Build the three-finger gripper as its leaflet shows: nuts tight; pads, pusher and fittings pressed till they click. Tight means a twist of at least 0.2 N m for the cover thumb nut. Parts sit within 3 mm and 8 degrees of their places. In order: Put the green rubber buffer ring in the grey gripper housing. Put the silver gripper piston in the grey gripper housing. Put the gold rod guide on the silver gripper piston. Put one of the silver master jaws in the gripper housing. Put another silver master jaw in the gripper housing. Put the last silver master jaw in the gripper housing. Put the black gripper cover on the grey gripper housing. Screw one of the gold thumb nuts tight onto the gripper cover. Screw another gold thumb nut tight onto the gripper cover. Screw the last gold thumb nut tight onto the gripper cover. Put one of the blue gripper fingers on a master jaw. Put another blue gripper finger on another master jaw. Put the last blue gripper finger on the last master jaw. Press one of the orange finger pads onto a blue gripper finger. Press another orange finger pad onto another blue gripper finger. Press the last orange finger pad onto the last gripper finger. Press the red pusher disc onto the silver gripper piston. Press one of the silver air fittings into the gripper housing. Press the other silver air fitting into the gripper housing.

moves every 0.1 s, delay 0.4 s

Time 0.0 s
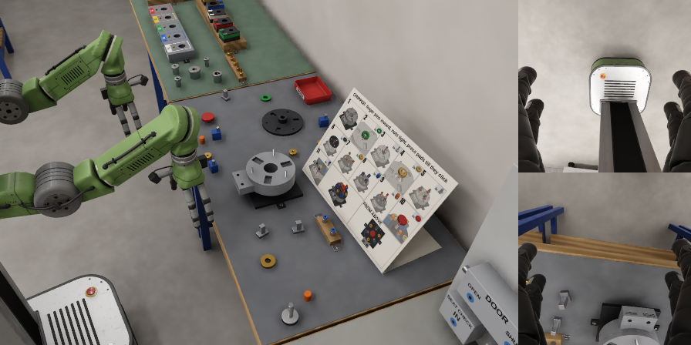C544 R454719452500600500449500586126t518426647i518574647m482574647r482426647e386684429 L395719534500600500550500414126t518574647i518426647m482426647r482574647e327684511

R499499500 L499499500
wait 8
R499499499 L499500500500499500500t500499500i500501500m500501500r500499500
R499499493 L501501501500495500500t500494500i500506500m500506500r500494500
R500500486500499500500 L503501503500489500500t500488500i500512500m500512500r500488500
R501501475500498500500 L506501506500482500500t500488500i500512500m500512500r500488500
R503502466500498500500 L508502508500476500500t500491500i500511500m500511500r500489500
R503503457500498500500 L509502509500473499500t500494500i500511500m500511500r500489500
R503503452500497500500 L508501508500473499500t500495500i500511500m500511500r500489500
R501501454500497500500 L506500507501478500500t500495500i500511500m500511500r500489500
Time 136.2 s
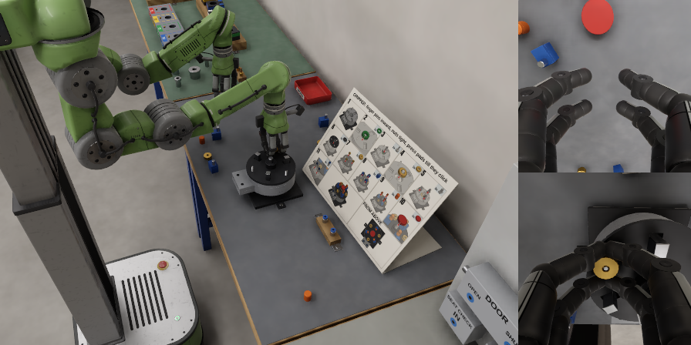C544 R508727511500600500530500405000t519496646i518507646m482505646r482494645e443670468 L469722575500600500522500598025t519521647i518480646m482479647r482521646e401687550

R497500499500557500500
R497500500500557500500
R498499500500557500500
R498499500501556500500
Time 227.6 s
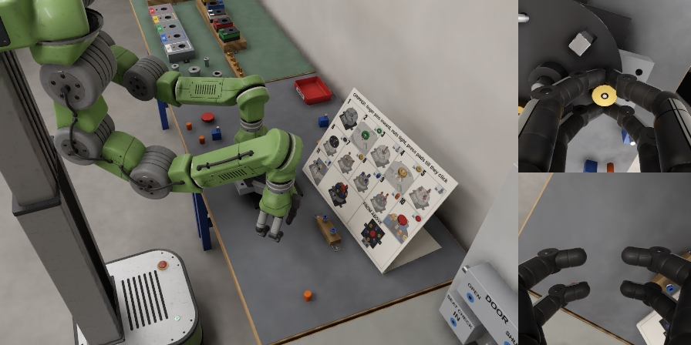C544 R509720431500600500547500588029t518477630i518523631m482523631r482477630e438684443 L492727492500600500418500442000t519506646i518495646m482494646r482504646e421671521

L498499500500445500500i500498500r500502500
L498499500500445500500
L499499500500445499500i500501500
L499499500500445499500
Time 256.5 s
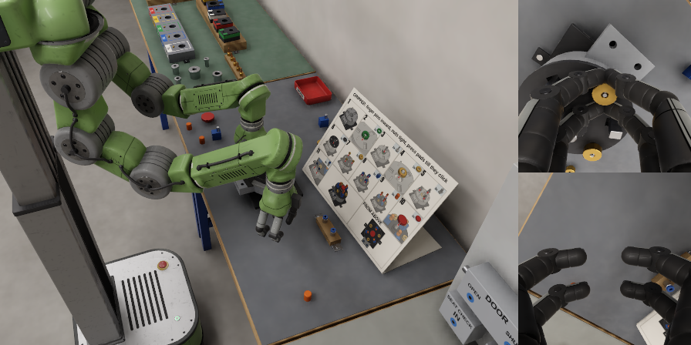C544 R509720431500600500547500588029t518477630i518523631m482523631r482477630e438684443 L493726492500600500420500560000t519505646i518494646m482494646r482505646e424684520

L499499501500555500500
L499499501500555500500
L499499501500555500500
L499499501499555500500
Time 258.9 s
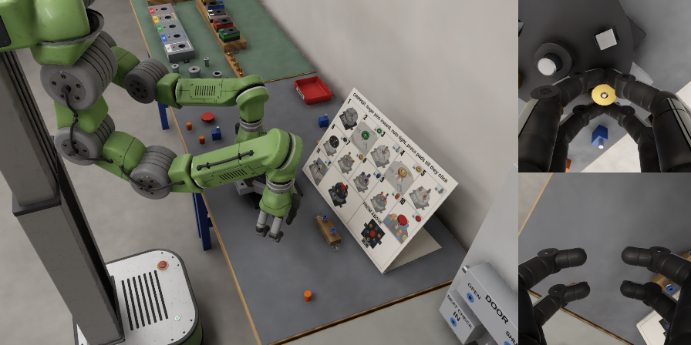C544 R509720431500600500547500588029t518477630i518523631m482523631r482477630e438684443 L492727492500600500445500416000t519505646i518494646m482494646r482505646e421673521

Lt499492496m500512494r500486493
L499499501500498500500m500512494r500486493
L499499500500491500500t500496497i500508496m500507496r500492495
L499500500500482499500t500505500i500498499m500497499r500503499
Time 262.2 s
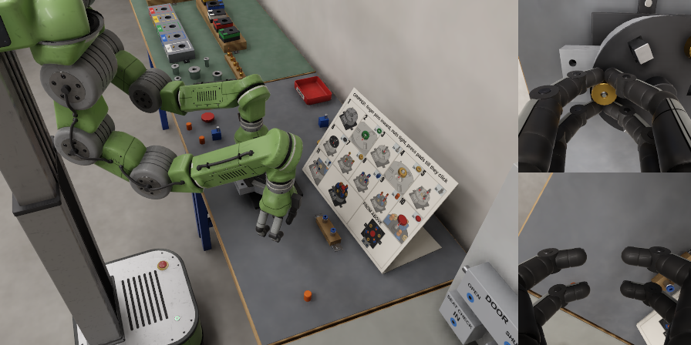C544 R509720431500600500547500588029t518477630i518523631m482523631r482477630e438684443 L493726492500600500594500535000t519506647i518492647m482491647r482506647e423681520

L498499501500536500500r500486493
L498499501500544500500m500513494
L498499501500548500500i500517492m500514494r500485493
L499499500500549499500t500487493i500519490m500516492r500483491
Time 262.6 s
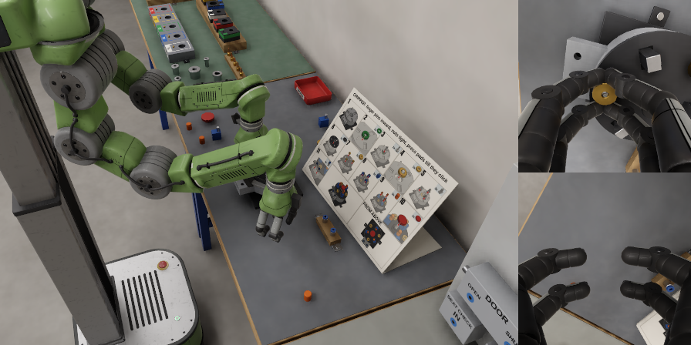C544 R509720431500600500547500588029t518477630i518523631m482523631r482477630e438684443 L492726491500600500585500552000t519505647i518494647m482493646r482505646e423681520

L499499500500549499500t500486493i500520489m500518491r500482490
L498499500499549500500t500486493i500520489m500519490r500481489
L498499500500549500500
L498499500500549500500
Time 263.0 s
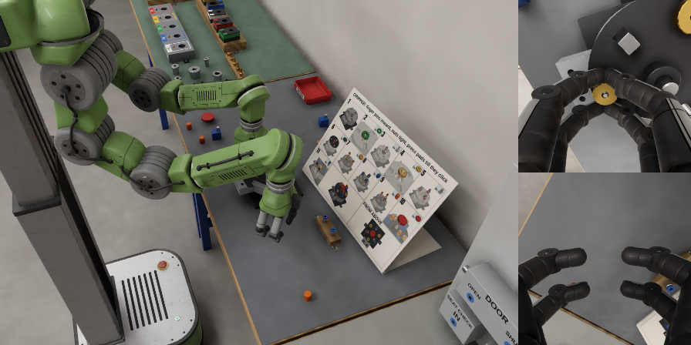C544 R509720431500600500547500588029t518477630i518523631m482523631r482477630e438684443 L492726491499600500600501496000t519505647i518494647m482494646r482505646e422680520

L499499500500549500500t499489495i500519491m500515493r500483492
L499499500500549500500t499489494i500520490m500514493r500484492
L499499500500549500500t499489494i500521489m500516491r500481490
L499499500500547500500t499490495i500520489m500515492r500482491
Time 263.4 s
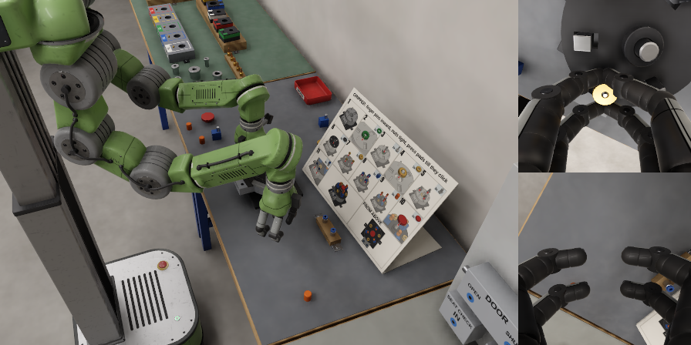C544 R509720432500600500547500588029t518477630i518523631m482523631r482477630e438684443 L492727492500600500574500433000t519503646i518494647m482494646r482505646e422678520

L499499500499541500500t499489494i500522488m500516491r500481489
L499499501499532500500i500523488m500517491
L499499501500519500500t499492495i500521489m500513493r500483491
Lt499495498i500517492m500509496r500486494
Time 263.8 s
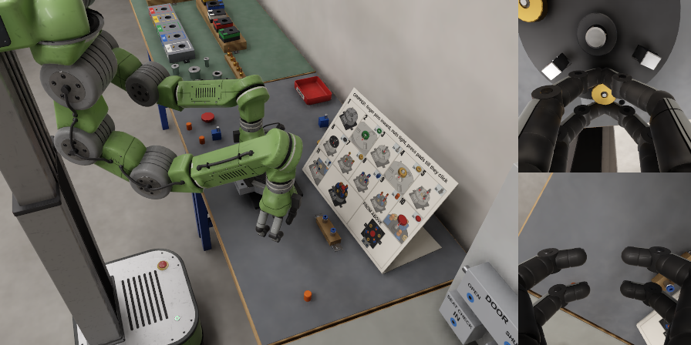C544 R509720431500600500547500588029t518477630i518523631m482523631r482477630e438684443 L492726492500600501513501401000t519501645i518493647m482496645r482505646e422675520

Lt499493497i500519490m500511495r500484492
Lt500497499i500513494m500505498r500489495
L499499501t500496498i500514493m500506497
L500495501500498500500t500501499i500509495m500502498r500494496
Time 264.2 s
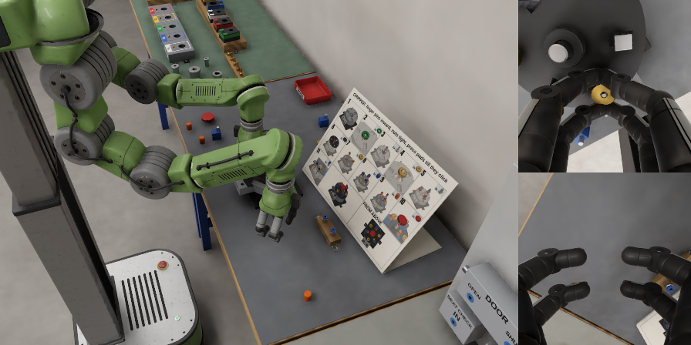C544 R509720431500600500547500588029t518477630i518523631m482523631r482477630e438684443 L492726492500600500467500406000t519500644i518493648m482498644r482505646e422674521

L500490500500495500500t499511501i500498498m500492501r500505499
L499487500500487499500t499517501i500490498m500485501r500512499
L497487500500479499500t499515502i500488499m500486502r500512500
L492493498500471500500t500509501m500490501
L489497496500467500500
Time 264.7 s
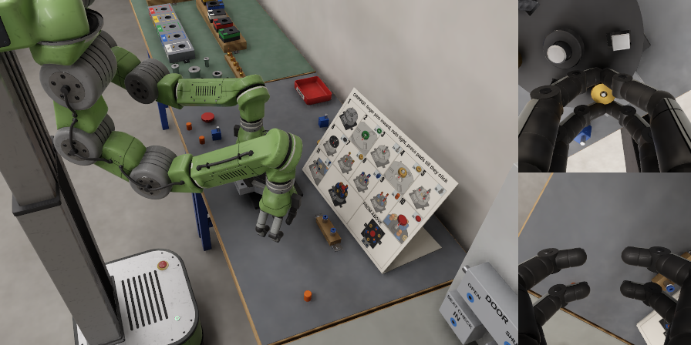C544 R509720431500600500547500588029t518477630i518523631m482523631r482477630e438684443 L492726492499600500467500406000t519502645i518491648m482496645r482507647e422673520

L489503496500468500500i500498500r500502500
L492506498500473500500
L495507499500480500500
L497505500500486500500
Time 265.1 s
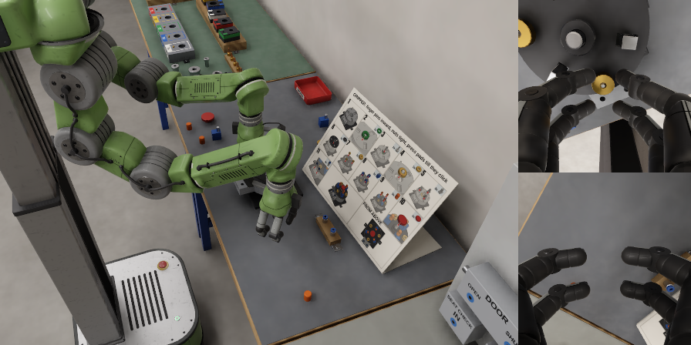C544 R509720431500600500547500588029t518477630i518523631m482523631r482477630e438684443 L491722491500600500494500400021t518519647i518482646m482482646r482518646e421673520

hold
L499500501500498500500
hold
hold
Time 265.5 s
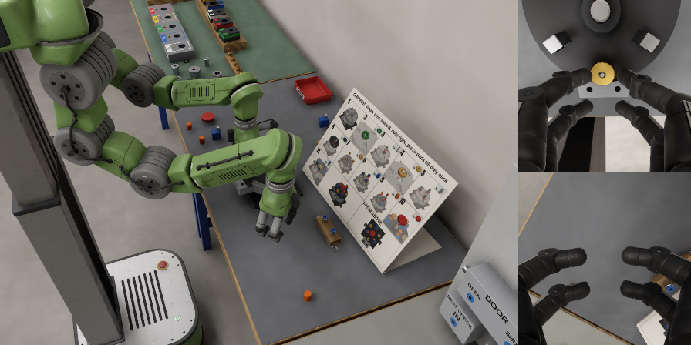C544 R509720431500600500547500588029t518477630i518523631m482523631r482477630e438684443 L488723490500600500530500405024t518519647i518480647m482480647r482520646e419676520

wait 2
L498499501t500494500i500505500m500505500r500495500
hold
L498499502t500494500m500505500
Lt500500499i500499500m500505500r500495500
L498500501m500505500r500495500
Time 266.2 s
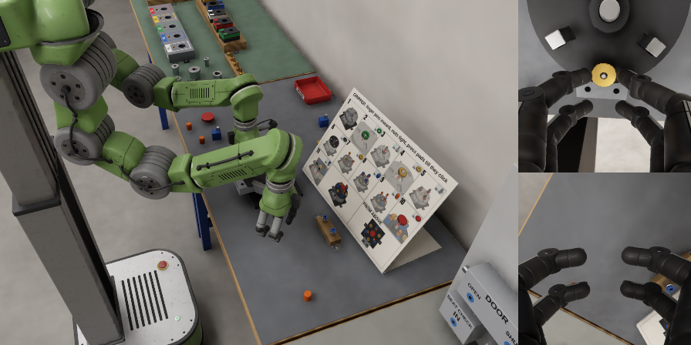C544 R509720431500600500547500588029t518477630i518523631m482523631r482477630e438684443 L488724490500600500539500408024t518519647i518480646m482480647r482520646e419677520

L498500501m500505500r500495500
Lm500505500r500495500
Lm500505500r500495500
Lm500505500r500495500
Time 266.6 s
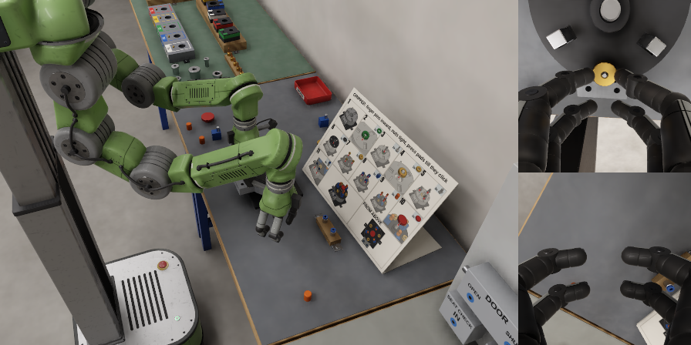C544 R509720431500600500547500588029t518477630i518523631m482523631r482477630e438684443 L488724490500600500539500408019t518517648i518482647m482486647r482515647e419677520

Li500501500m500503500r500497500
Lt500496499i500506498m500504498r500496498
hold
Lt500495498i500506498m500505497r500496497
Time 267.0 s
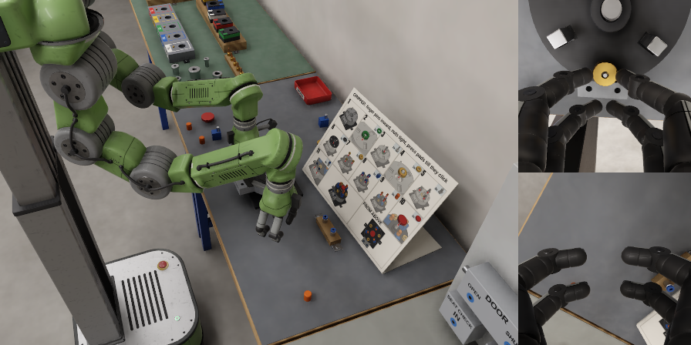C544 R509720431500600500547500588029t518477630i518523631m482523631r482477630e438684443 L488724490500600500539500408021t518518647i518481647m482491647r482509647e419677520

Lm500504498r500496498
Lt500496499
L498500501t500498500
hold
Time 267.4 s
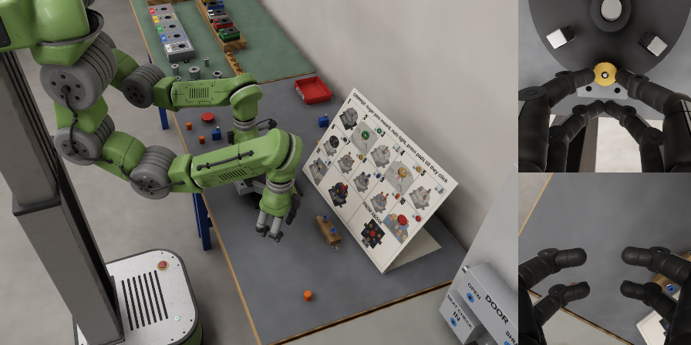C544 R509720431500600500547500588029t518477630i518523631m482523631r482477630e438684443 L488724490500600500539500408017t518517647i518484646m482494646r482507646e419677520

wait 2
Lt500501500i500501500m500500499r500500499
Lt500504501i500497501m500492501r500508501
Lt500506501i500495501m500487501r500512501
Lt500506501i500494501m500488501r500512501
L499500501t500506501m500492500
hold
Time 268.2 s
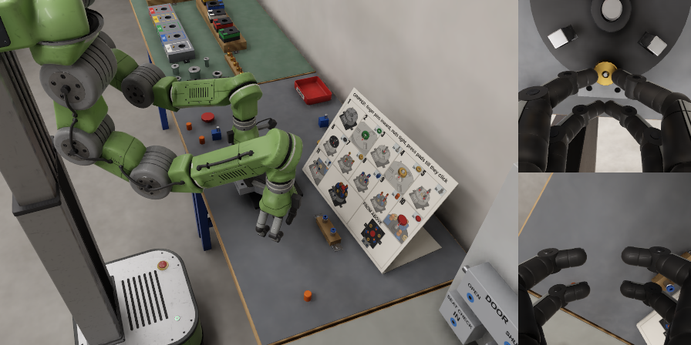C544 R509720431500600500547500588029t518477630i518523631m482523631r482477630e438684443 L488724490500600500539500408012t518514646i518486645m482494646r482507646e419677520

Lt500501500
Lt500499500
hold
hold
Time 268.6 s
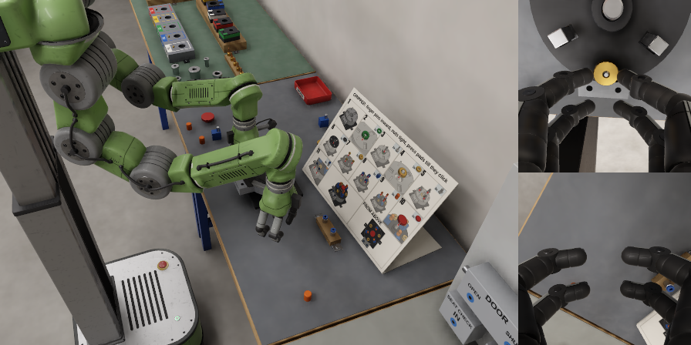C544 R509720431500600500547500588029t518477630i518523631m482523631r482477630e438684443 L488724490500600500539500408023t518520647i518481646m482482647r482518647e419677520

hold
L499498500
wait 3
L498500501t500495500i500504500m500505500r500495500
L498501501
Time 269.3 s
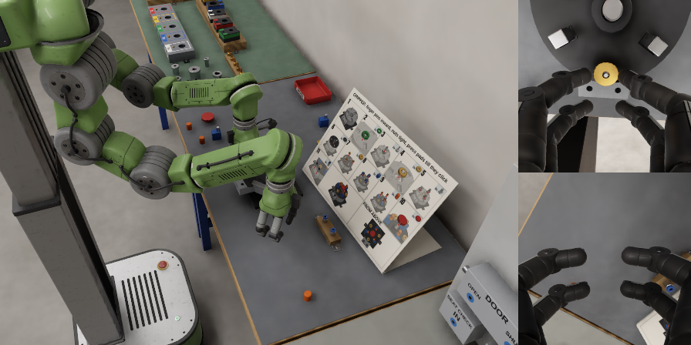C544 R509720431500600500547500588029t518477630i518523631m482523631r482477630e438684443 L488724490500600500539500408024t518520647i518480646m482480646r482520647e419677520

Lt500495500i500504500r500495500
Lt500500499i500505500m500505500r500495500
Lm500505500r500495500
Li500499500m500505500r500495500
Li500499500m500505500r500494500
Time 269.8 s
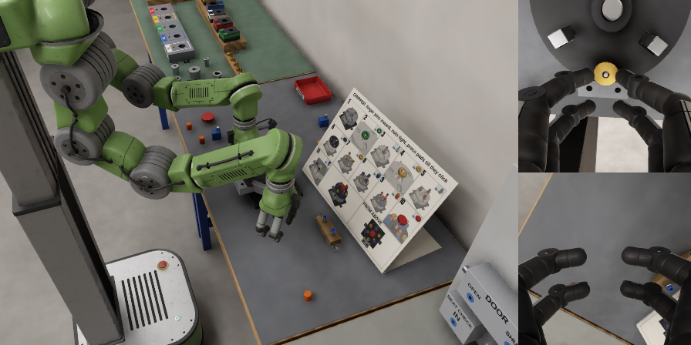C544 R509720431500600500547500588029t518477630i518523631m482523631r482477630e438684443 L488724490500600500539500408019t518517647i518483646m482484647r482516647e419677520

L499500500t500501500m500505500r500494500
Lm500505500r500494500
Li500501500m500503500r500498500
L498500501499500500500t500497499i500506498m500504497r500495497
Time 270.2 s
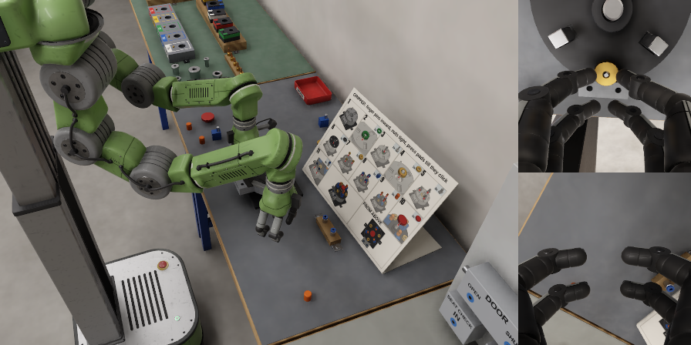C544 R509720431500600500547500588029t518477630i518523631m482523631r482477630e438684443 L488724490500600500539500408018t518518646i518484647m482489647r482511647e419677520

Lm500504497
Lt500496499i500506498
Lt500494498i500508497m500507497r500493496
L499500500r500493497
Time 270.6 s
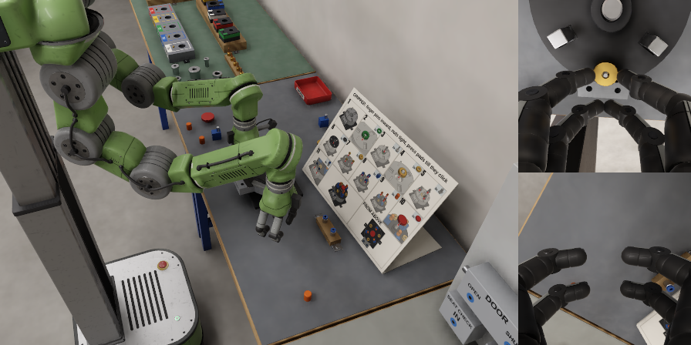C544 R509720431500600500547500588029t518477630i518523631m482523631r482477630e438684443 L488724490500600500539500408020t518519646i518483647m482493647r482507647e419677520

L499502500
L498503500i500508498m500508497r500493497
L498505500t500497499i500509497m500509496r500491496
L498507500t500496499i500510497m500510496r500490496
L497508500t500495499i500511496m500511495r500489495
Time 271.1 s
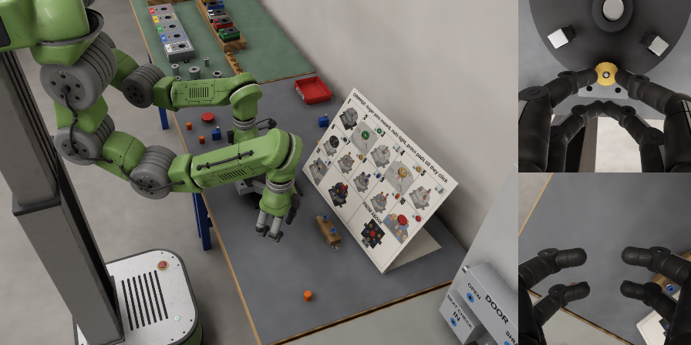C544 R509720431500600500547500588029t518477630i518523631m482523631r482477630e438684443 L488724490500600500539500408014t518515645i518486645m482493646r482505645e419677521

L497510500t500494498i500513496m500512494r500487494
L496512500t500494498i500514495m500514493r500486493
L496514501
L496515501500501502500t500493498i500517494m500516492r500484492
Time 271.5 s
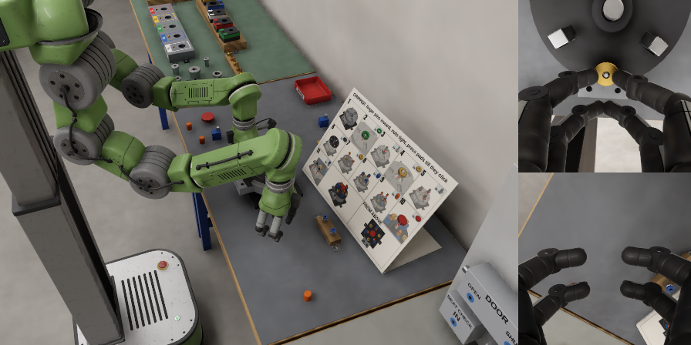C544 R509720432500600500547500588029t518477630i518523631m482523631r482477630e438684443 L488724490501600500539499408012t518514644i518486645m482494646r482505646e418677521

L496515501500507503500t500492498i500518494m500517492r500483491
L496514502500513503500t500491497i500519493m500518491r500482490
L496514502500516503500t500490497i500520492m500519490r500481489
L497514502500517503500t499489496i500522491m500520489r500479488
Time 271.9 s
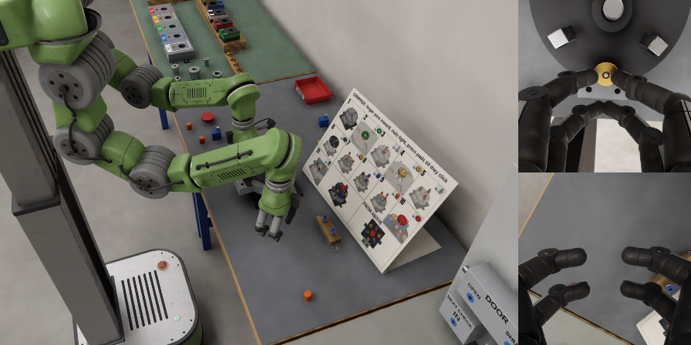C544 R509720432500600500547500588029t518477630i518523631m482523631r482477630e438684443 L488724490502600500539499408011t518513644i518486645m482494645r482505646e418678521

L497514503500518504500i500523491m500521488r500478488
L497514503500518504500t499488495i500525490m500523487r500477487
L497514503501518503500i500526489m500524486r500476486
L497514503501518503500t499487494i500527488m500525485r500475485
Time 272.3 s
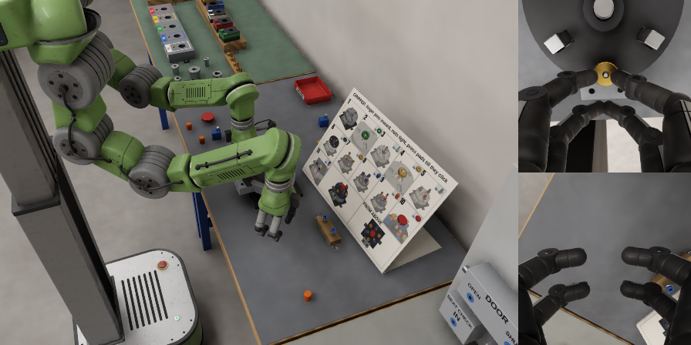C544 R508720432500600500547500588029t518477630i518523631m482523631r482477630e438684443 L488724491503600500528499404011t519513644i518486645m482494645r482505646e417678521

L497514503500518503500t499486494i500528487m500526484r500474484
L497514503500518503500t499485493i500529486m500527483r500473483
L498514503501518503500t499484493i500530486m500528483
L498514503501518504500t499483492i500531484m500529481r500471481
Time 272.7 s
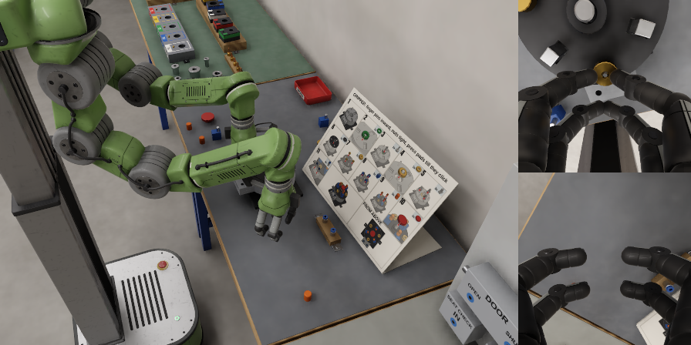C544 R508720432500600500547500588029t518477630i518523631m482523631r482477630e438684443 L488724492503600500505500400011t519512644i518485645m482494645r482505645e417677522

L498514503501518504500
L499514503501517503500t499482491i500533483m500530480r500469479
L498514502501512503500t499481491i500534482m500531479r500468478
Lt499480490i500535481m500532478r500467477
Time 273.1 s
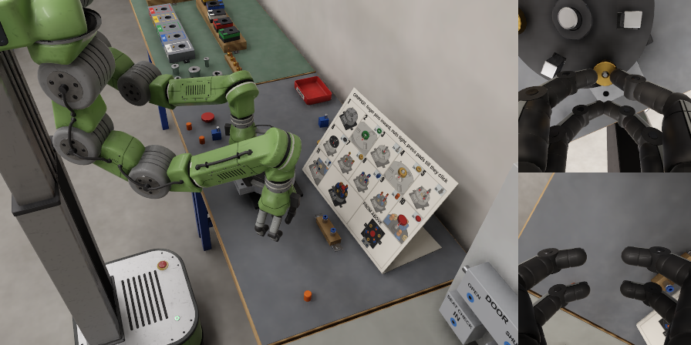C544 R509720432500600500547500588029t518477630i518523631m482523631r482477630e438684443 L488725493503600500479500402011t519512644i518485645m482495645r482505645e417676522

hold
hold
L498508500t499482491i500532483m500529480r500471480
L499501501501500503500t499492497i500518493m500513492r500488492
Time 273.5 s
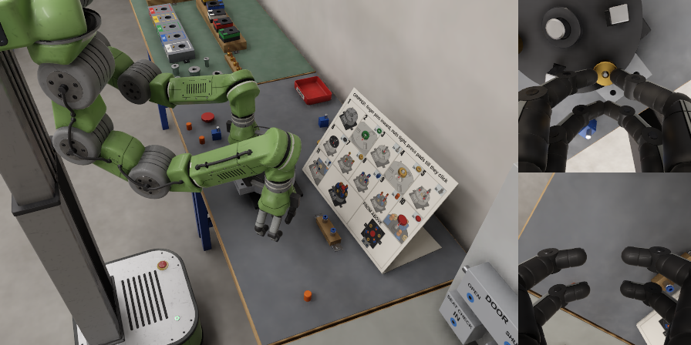C544 R508720432500600500547500588029t518477630i518523631m482523631r482477630e438684443 L488724494503600499460501409011t520512644i518485645m482495645r482504645e417675523

L500493504500494503500t499504502i500501500m500492500r500509500
L501484509500485502500t499508503i500493502m500484502r500516502
L503480516500475500500t499508502i500490502m500485502r500515502
L502483522500467500500t499506501i500491502
L502487525500463500500t499502500
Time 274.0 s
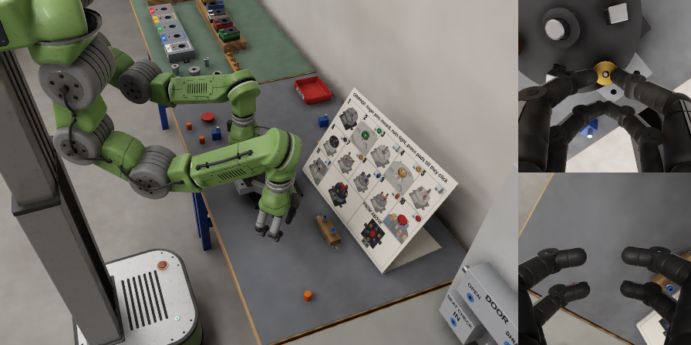C544 R509720431500600500547500588029t518477630i518523631m482523631r482477630e438684443 L488724494501600500459500409011t520512644i518486645m482495645r482505645e417675523

L503488525500462500500
L505490525501461501500
L506490524501461501500
L505491523500463500500
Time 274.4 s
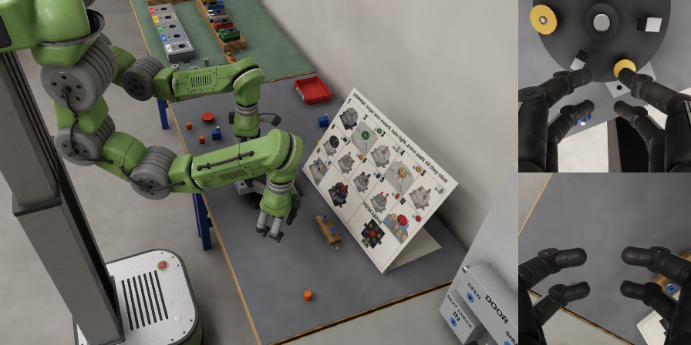C544 R509720431500600500547500588029t518477630i518523631m482523631r482477630e438684443 L489718500500600500491500400025t519521647i518480646m482481646r482519647e418673525

L504490522500464500500e505495508
L504492521500468500500e505492507
Re501501500 L503494517501473500500e503490506
L501497513501480500500
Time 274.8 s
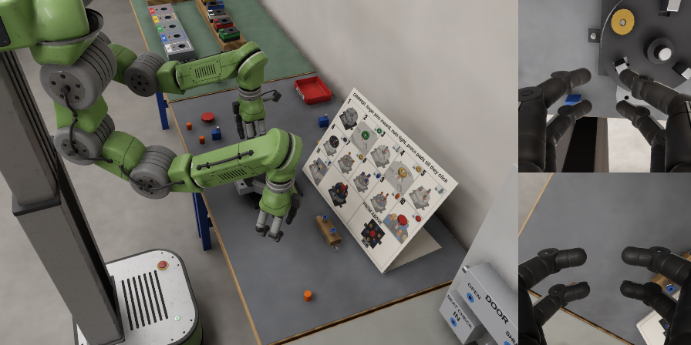C544 R509720431500600500547500588029t518477630i518523631m482523631r482477630e438684443 L491714510500600500545500411027t518521647i518479647m482479646r482521647e420672528

L500497508500487500500
L500499504500493500500
L499499501
hold
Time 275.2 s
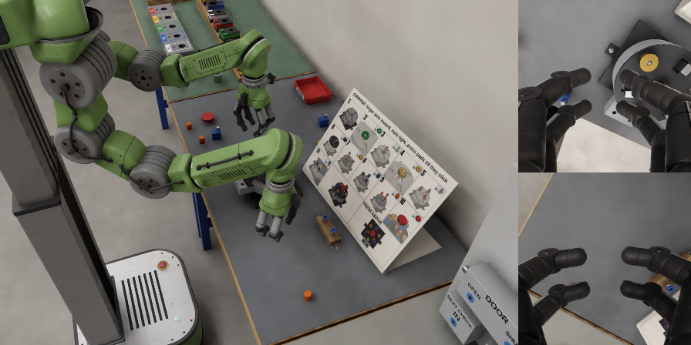C544 R509720431500600500547500588029t518477630i518523631m482523631r482477630e438684443 L494711518500600500581500441027t518521647i518479647m482479646r482521647e421670531

hold
hold
B506496500
B517490499
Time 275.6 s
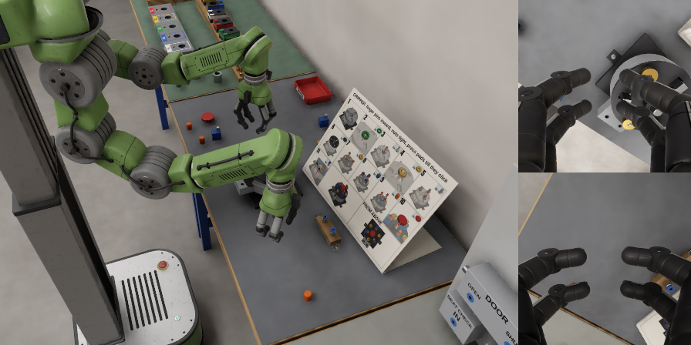C544 R509720431500600500547500588029t518477630i518523631m482523631r482477630e438684443 L494710520500600500588500452027t518521647i518479647m482479646r482521647e421670532

B530482498
B539476497
B546472497
B549470496
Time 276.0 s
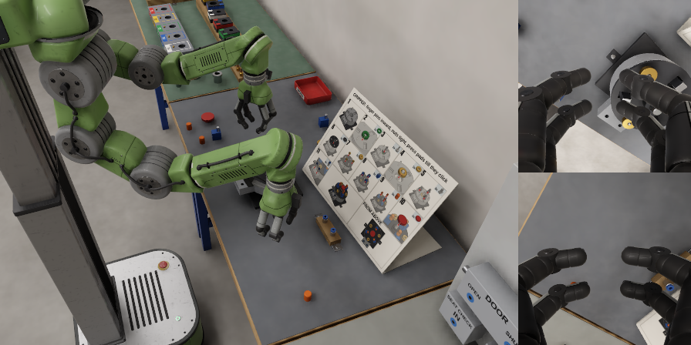C544 R510720431501600500547500588029t518477630i518523631m482523631r482477630e438684443 L495710520500600500587500451027t518521647i518479647m482479646r482521647e422670532

B548471496
B542474497
B535479498
B524485498
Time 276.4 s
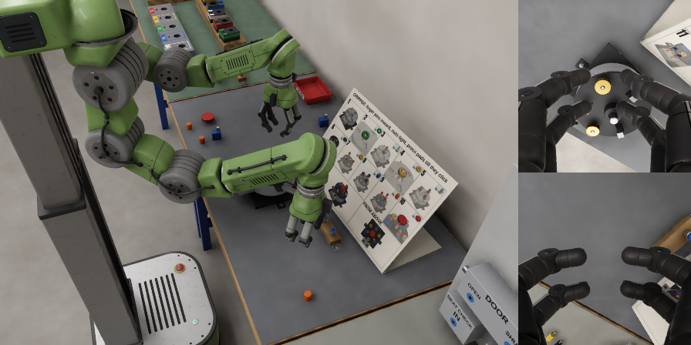C544 R529720427500600500548500588029t518477630i518523631m482523631r482477630e455684439 L515710515500600500587500451027t518521647i518479647m482479646r482521647e440670528

B511493499
hold
hold
hold
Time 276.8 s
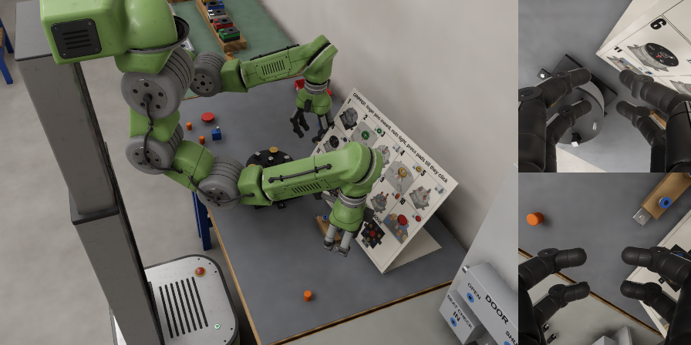C544 R548721422500600500548500588029t518477630i518523631m482523631r482477630e475684435 L534711510499600500587501450027t518521647i518479647m482479646r482521647e460670524

hold
hold
hold
hold
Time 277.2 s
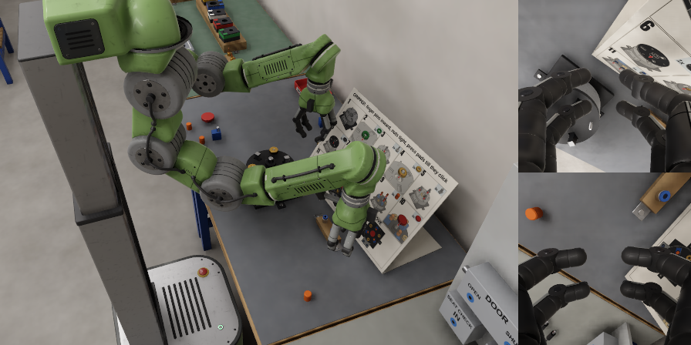C544 R549720421500600500548500587029t518477630i518523631m482523631r482477630e478684434 L535710510500600500586500450027t518521647i518479647m482479646r482521647e463670523

hold
hold
hold
L493499504500497500500
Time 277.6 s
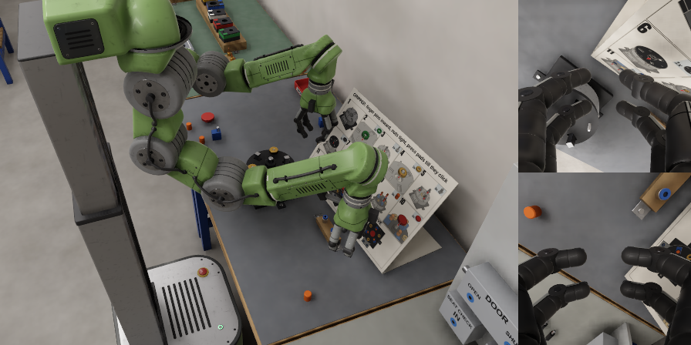C544 R550721421500600500548500588029t518477630i518523631m482523631r482477630e479684434 L537710510499600500586501450027t518521647i518479647m482479646r482521647e464670523

L488499507500492500500e489500504
L479500513500487500500
L472500518500483500500
L467500528500478500500
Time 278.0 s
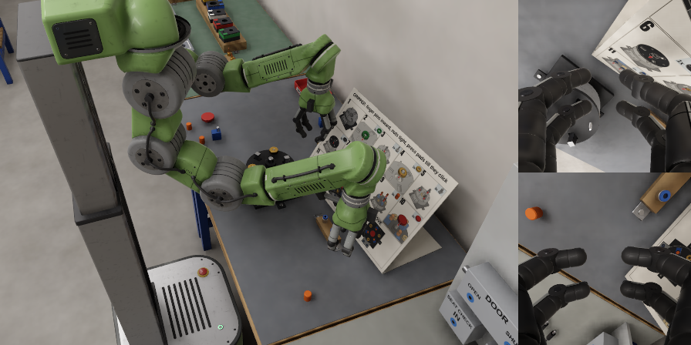C544 R549720421500600500548500587029t518477630i518523631m482523631r482477630e478684434 L536710510500600500587500450027t518521647i518479647m482479646r482521647e464670523

L470498537500475500500
L489500543500473501500
L513502544500472501500
L533504539500472501500
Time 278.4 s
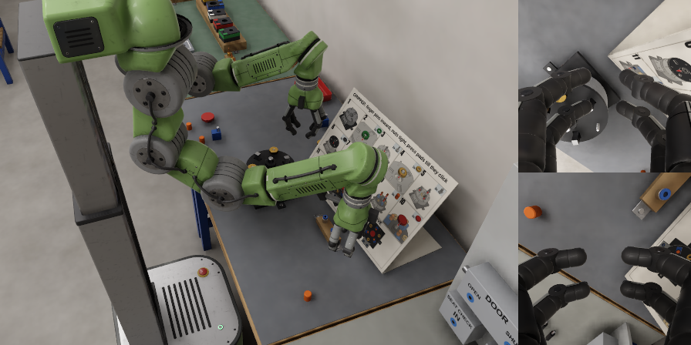C544 R550720421500600500548500587029t518477630i518523631m482523631r482477630e479684434 L527710515500600500595500468027t518521647i518479647m482479646r482521647e456671526

L542506532501473500500
L542512525501474500500
L537520519501476499500
L528532514500480499500
